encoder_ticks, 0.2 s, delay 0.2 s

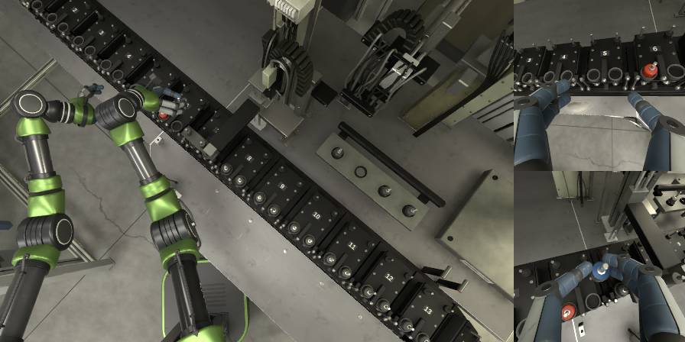R joints -21 52 62 152 76 -33, 795 -111 1180, 20 -69 -70, -84 -48 24, 19, tips 0 -19 145, 12 13 144, -12 22 147. L joints 3 52 58 47 -106 35, 822 124 1148, 59 -37 -72, -71 -67 -24, 83, tips 0 51 146, 12 -49 147, -12 -49 147. Torso joints 704. Camera 369 -331 2085, 20 -1 -98, -7 -100 -1
1812,2643,2757,3783,2914,1671,19,0,-19,145,12,13,144,-12,22,147,2080,2643,2704,2587,847,2449,83,0,51,146,12,-49,147,-12,-49,147,704

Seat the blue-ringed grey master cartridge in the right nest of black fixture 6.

1774,2554,2791,3805,2844,1657,3,0,-12,143,12,13,144,-12,9,143,2119,2691,2629,2585,838,2402,85,0,52,145,12,-50,147,-12,-50,147,704
